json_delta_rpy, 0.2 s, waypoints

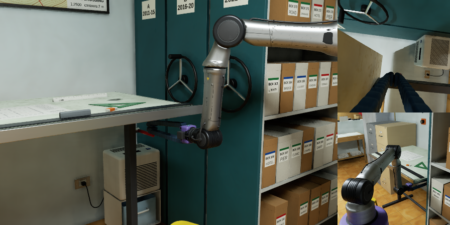R 448 -917 841, 0 -100 -5, 0 5 -100, 0. Camera 1403 465 1210, -60 -78 -17, -79 61 0

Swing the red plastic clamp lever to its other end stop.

{"arm": {"position": {"x": 0.0, "y": -0.2, "z": -6.9}, "rotation": {"roll": -0.4, "pitch": 0.3, "yaw": 0.0}}}
